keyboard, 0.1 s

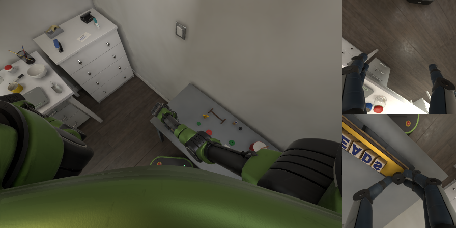R -2 961 336, -2 100 0, -100 -2 -2, 22, tips 0 -23 146, 12 17 147, -12 16 146. L -719 767 214, 0 100 0, -8 0 -100, 126, tips 0 75 145, 12 -74 147, -12 -74 147. Base. Camera 1029, 0 92 39, 100 0 0

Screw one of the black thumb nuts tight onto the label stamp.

R> s1 q12 z6
